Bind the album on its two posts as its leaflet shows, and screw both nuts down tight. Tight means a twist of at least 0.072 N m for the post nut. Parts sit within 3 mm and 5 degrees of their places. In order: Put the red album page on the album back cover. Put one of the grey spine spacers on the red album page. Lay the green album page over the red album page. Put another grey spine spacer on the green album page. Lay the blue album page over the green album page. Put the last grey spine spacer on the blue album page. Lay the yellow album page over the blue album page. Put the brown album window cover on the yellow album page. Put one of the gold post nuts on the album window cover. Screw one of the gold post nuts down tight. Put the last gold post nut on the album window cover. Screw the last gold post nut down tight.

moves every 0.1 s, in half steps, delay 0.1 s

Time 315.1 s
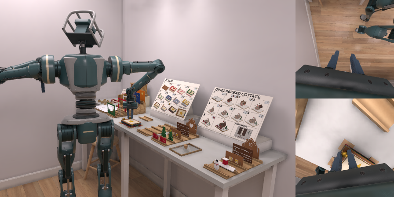C512 R467638720500600500596500472018e519532700 L310583687501600499540499409036e263550633

R500500500500578500500
R500500500500578500500
R500500500500580500500
R500500500500580500500
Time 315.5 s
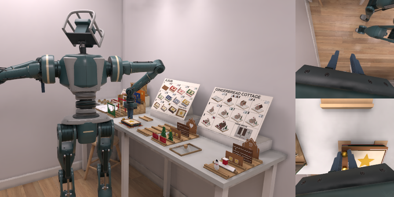C512 R468638720500600500563500423018e519533700 L311583687501600499540499409036e263550633

R500500500500578500500
R500500500500578500500
R500500500500566500500
R500500500500536500500
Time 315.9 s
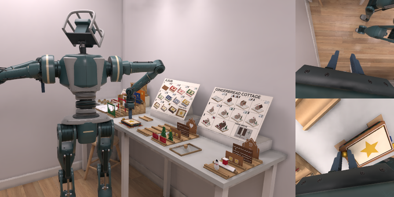C512 R468638720501600500513500401018e519533700 L311583687501600499540499409036e263550633

hold
hold
R500500500500500500511
hold
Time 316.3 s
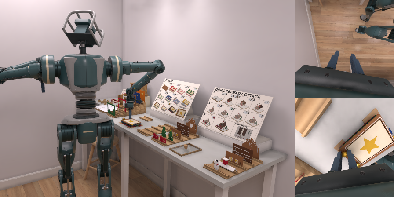C512 R468638720501600500508500400022e519533700 L310583687501600499540499409036e263550633

hold
hold
hold
R500500500500482500500
R500500500500436500500
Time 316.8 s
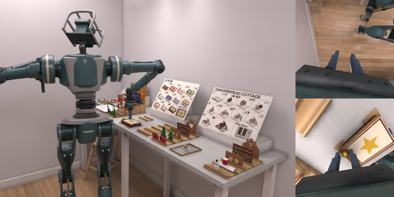C512 R468638720501600500510500400029e519533700 L310583687501600499540499409036e263550633

R500500500500398500500
R500500500500382500500
R500500500500380500500
R500500500500380500500
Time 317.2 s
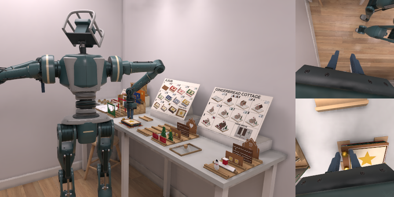C512 R468638720500600500582500443029e519533700 L310583687501600499540499409036e263550633

R500500500500382500500
R500500500500382500500
R500500500500380500500
R500500500500380500500
